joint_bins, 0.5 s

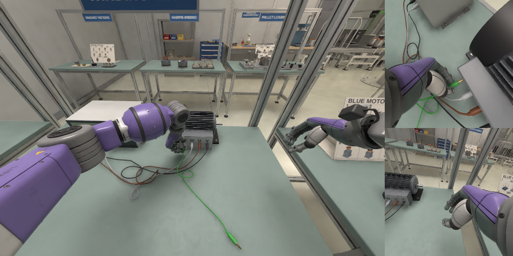R joints 124 90 -97 134 66 -62 78, 434 -278 242, 13 35 -93, 94 -34 0, 23, tips 15 28 124, 24 66 125, 6 66 125, -10 40 66. L joints 93 22 -81 73 67 -91 144, 568 70 58, 7 -50 -86, 1 -86 51, 6, tips 15 -38 124, 24 -60 125, 6 -57 125, -10 -43 56. Torso joints 472. Base. Camera 152 4 522, 78 4 -63, 5 -100 0

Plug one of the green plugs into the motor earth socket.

128 128 128 128 128 128 128 61 128 128 128 128 128 128 128 128 128 128 128 128 130 123 129 116 128 129 121 0 128 128 128 128 128 128 128 128 128 128 128 128 128 128 128 128
